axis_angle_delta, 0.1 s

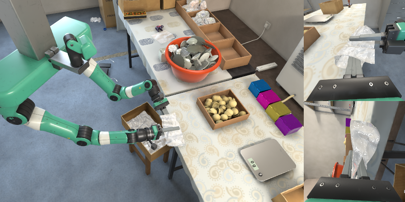R 585 179 762, 72 68 -14, -10 -10 -99, 11. L 541 205 754, 77 -46 -43, -51 -86 0, 0. Base. Camera 739 -449 1768, -28 57 -77, 89 46 2

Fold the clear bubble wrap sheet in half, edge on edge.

right position: 0.0 -0.1 0.0; rotation: 0.93 0.28 0.24 0.1; gripper: 0.8
left position: -0.1 0.0 -0.2; rotation: 0.22 0.98 -0.04 0.4
base: 0.0 0.0 0.0
